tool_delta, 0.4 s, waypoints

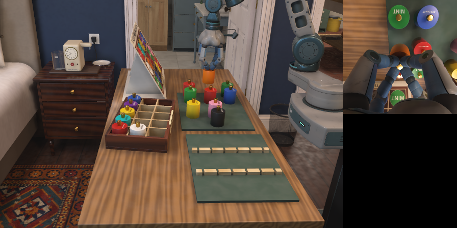R 175 436 1409, -1 100 0, -68 0 -73, 9, tips 0 -15 155, 14 0 154, 0 13 154, -13 0 155. Base. Camera 585, 1 43 90, 100 -2 0

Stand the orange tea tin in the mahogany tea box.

R510561478500500502491t500505497i490500495m500490495r511500493 B500500500
